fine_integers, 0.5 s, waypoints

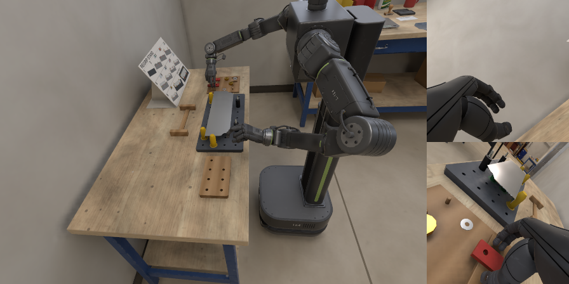R 511 -327 882, 0 0 -100, 1 100 0, 42, tips 13 12 104, 19 66 105, 5 66 105, -8 34 55, -18 32 50. L 349 305 1004, 86 1 -50, -50 0 -86, 22, tips 13 -22 104, 20 -57 105, 5 -57 105, -8 -34 55, -18 -33 50. Base. Camera 273 950 1593, 17 -72 -68, -99 -13 -11
51056,-32700,88208,99,31400,9,4169,1254,1209,10443,1948,6632,10486,485,6642,10534,-806,3354,5528,-1754,3249,5024,34949,30490,100412,-15924,15787,-9075,2196,1266,-2224,10447,1953,-5665,10534,530,-5696,10542,-849,-3407,5533,-1809,-3298,4993,0,0,0

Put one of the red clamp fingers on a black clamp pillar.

51064,-32716,87866,124,31379,-21,3239,1258,1739,10441,1948,6232,10486,491,6124,10504,-810,3346,5519,-1733,3252,5038,34913,30511,100419,-15924,15785,-9078,2174,1295,-2249,10457,1954,-5596,10513,527,-5708,10574,-851,-3410,5548,-1760,-3304,4929,10,-3,4
